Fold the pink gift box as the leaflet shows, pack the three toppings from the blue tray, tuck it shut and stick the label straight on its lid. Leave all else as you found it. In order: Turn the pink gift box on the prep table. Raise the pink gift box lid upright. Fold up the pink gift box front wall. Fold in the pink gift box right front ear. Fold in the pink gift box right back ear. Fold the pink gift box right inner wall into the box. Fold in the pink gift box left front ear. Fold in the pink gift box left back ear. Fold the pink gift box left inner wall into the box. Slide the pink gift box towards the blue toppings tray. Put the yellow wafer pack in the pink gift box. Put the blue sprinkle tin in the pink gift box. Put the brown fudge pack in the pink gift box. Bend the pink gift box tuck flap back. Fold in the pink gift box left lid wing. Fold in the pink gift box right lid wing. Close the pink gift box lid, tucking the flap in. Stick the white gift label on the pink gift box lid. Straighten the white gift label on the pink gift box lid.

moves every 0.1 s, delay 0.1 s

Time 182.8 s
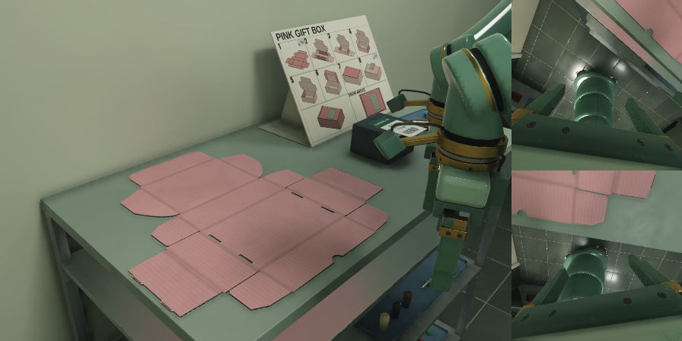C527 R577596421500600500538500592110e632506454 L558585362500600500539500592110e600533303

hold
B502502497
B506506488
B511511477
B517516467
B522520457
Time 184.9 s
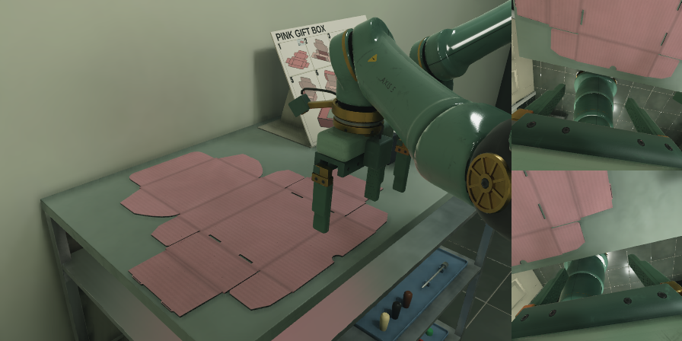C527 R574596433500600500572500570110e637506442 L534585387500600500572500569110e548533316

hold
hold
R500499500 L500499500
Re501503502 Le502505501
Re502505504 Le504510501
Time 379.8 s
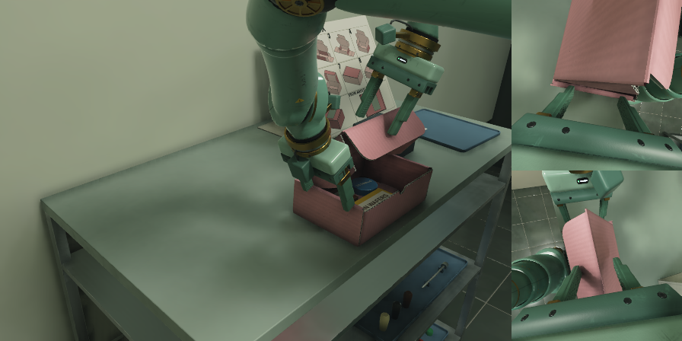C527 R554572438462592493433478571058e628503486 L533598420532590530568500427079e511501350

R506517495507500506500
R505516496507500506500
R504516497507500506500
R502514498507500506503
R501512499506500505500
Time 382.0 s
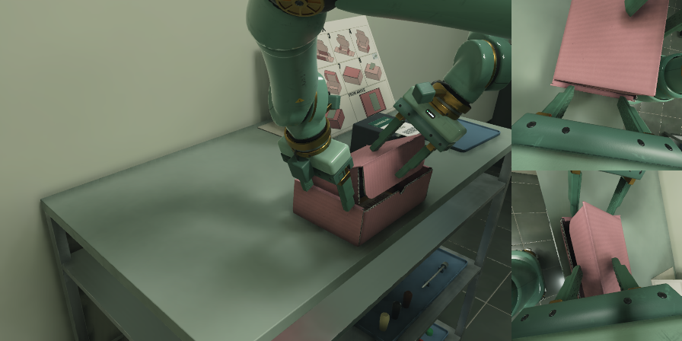C527 R559588433445583512440451563055e623513483 L533598421532590530568500427079e511501350

R499507501499500499497
R500506501497500497509
R500504501495500495500
R500503501494500494500
R500502499494500493510
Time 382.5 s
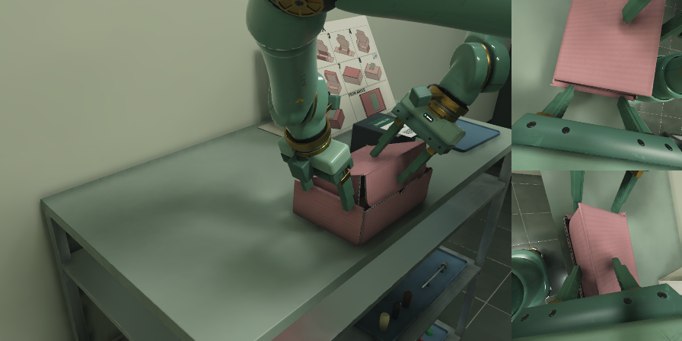C527 R560590433450586507437458566055e624514484 L533598421532590530568500427079e511501350

R501502498494500493500
R502501496493500494511
R504501495493500494500
R505502495494500494510
R505503495494500494500
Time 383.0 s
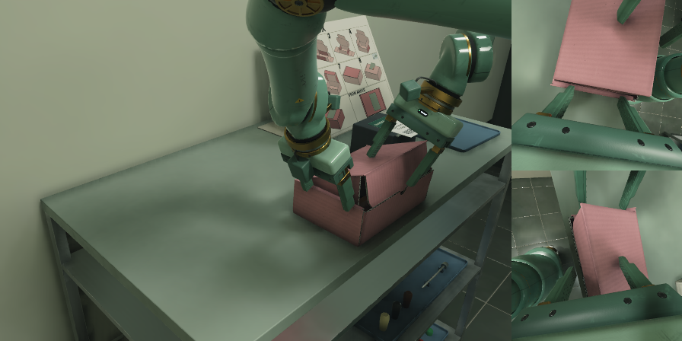C527 R561590431459591497433473569088e625513485 L533598421532590530568500427079e511501350

R504503495495500495500
R504503494496500496500
R504505495497500497500
R503506497
R502506498499500499505
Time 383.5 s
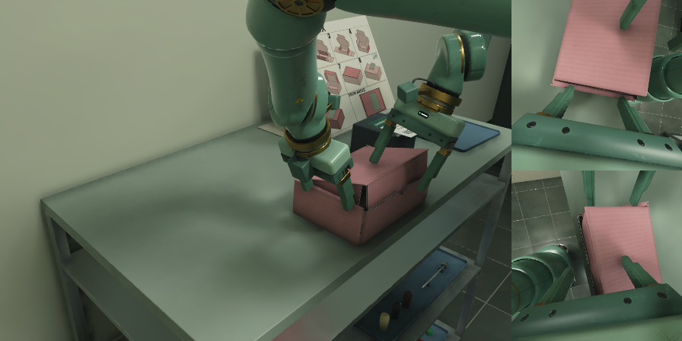C527 R563592429465593492432481571088e625514485 L533598421532590530568500427079e511501350

R502506498499500499500
R501506499499500499497
R501506498
R501506498
R501506499
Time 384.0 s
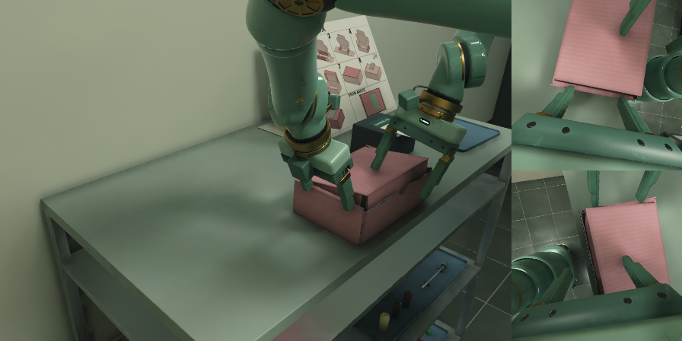C527 R564595427465593491432482571091e625516485 L533598421532590530568500427079e511501350

R500506500
R500504500
hold
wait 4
R499502500
R499503500
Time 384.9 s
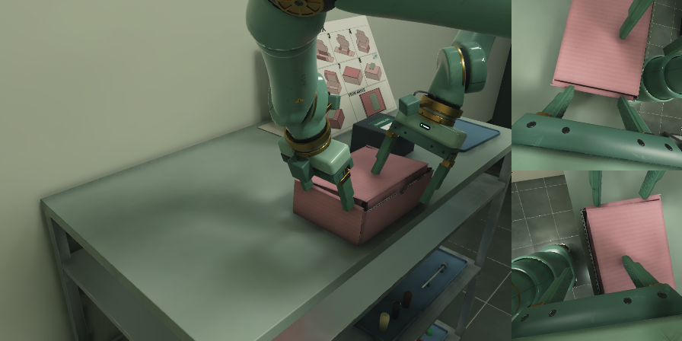C527 R565597427466593491432482571090e625517484 L533598421532590530568501427079e511501350

R499503501
R499503501
hold
R500503500
R500503500
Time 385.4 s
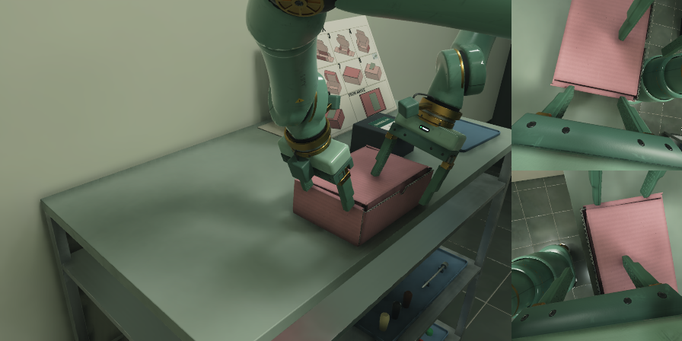C527 R565598427465593491432482571090e625518484 L533598421532590530568501427079e511501350

R499503500
R499502500
R499502500
R499502500
hold
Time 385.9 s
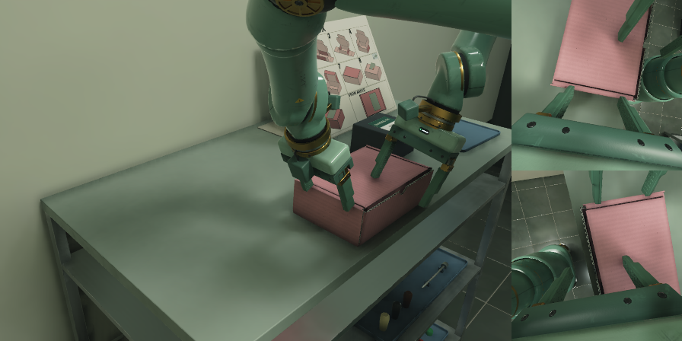C527 R565599427466593491432482571090e625519484 L533598421532590530568501427079e511501350

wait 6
R499502500
hold
R499502501
R499502501
R499503500
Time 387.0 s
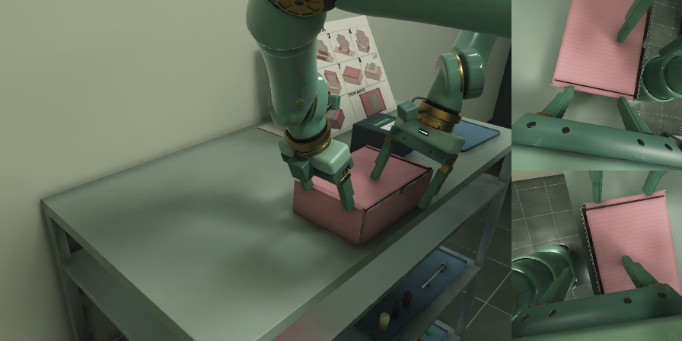C527 R565599427466593491432482571090e625519484 L533598421532590530568501427079e511501350

R500503500
R500503501
hold
R500503500
hold
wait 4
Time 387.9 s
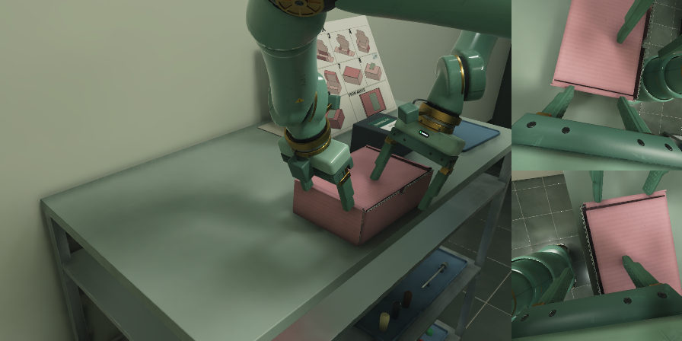C527 R565600427465593491432481571090e625520484 L533598421532590530568501427079e511501350

R500503500
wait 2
R500496501499500499503 L500506499
R500488501500500499493 L500503499e500502500
R500479503501500501500 L499499499
R501475506502499503480 L499495499499499501500e500498497
R507476515505499506500 L500490500499499501500
R513479524508500509490 L501488500499499501500e500496495
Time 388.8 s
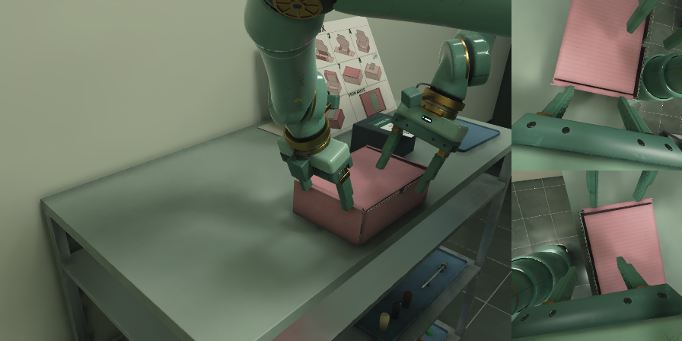C527 R565592429463593492432479570069e627514485 L533597420531591529569500427080e511501349

R517486528509500510500 L501488500
R518493528510500510496 L500489500499499501500e500497495
R517498528511500511500 L500489500499500501500
R516501527511500511496 L501489501498500502500e501496499
R517503525511500511500 L502489503498500502500
